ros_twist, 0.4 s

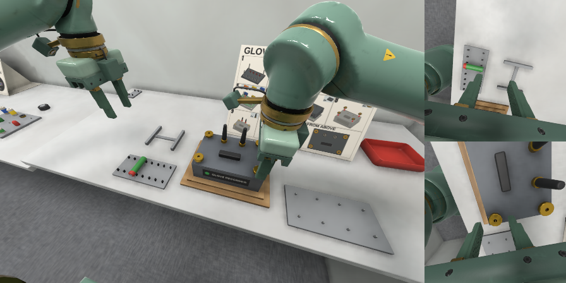R 444 -32 932, 0 0 -100, 100 0 0, 45. L 480 342 991, 0 0 -100, 100 0 0, 45. Base. Camera 235 22 1187, 68 19 -70, 27 -96 0

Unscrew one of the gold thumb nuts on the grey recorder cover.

right_twist: {linear: {x: 0.001, y: 0.003, z: -0.009}, angular: {x: 0.00, y: 0.00, z: -0.08}}
right_gripper: {position: 0.045}
left_twist: {linear: {x: -0.001, y: -0.001, z: 0.002}, angular: {x: 0.00, y: 0.00, z: 0.00}}
left_gripper: {position: 0.045}
cmd_vel: {linear: {x: 0.000, y: 0.000}, angular: {z: 0.000}}
